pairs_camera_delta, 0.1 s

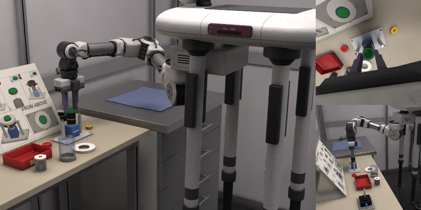R -337 11 1782, 0 96 28, 64 -21 74, 34. Base. Camera 644, 0 -96 -29

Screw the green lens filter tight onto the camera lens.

position x=+0 y=+1 z=+1 rotation rx=-0.5 ry=+28.9 rz=+8.0 grip=-5 | base forward=+0 left=+0 turn_left=+0.0
